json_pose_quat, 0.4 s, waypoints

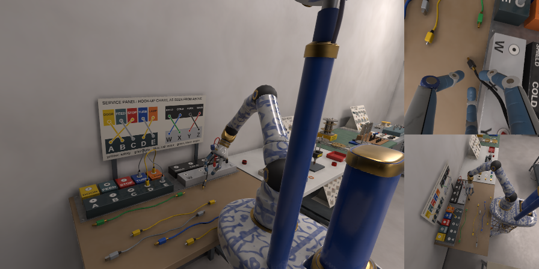R 505 -77 83, -4 52 -86, 95 -25 -19, 31, tips 0 -24 147, 20 12 147, -20 12 147. Base. Camera -284 596 611, 76 -58 -30, -59 -81 6
{"arm": {"position": [0.505, -0.077, 0.083], "rotation": [0.228, -0.777, -0.569, -0.143], "gripper": 0.031, "thumb": [0.000, -0.024, 0.147], "index": [0.020, 0.012, 0.147], "middle": [-0.020, 0.012, 0.147]}, "base": [0.000, 0.000, 0.000]}

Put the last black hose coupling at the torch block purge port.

{"arm": {"position": [0.495, -0.047, 0.038], "rotation": [0.257, -0.787, -0.534, -0.173], "gripper": 0.032, "thumb": [0.000, -0.024, 0.146], "index": [0.021, 0.012, 0.147], "middle": [-0.020, 0.012, 0.146]}}
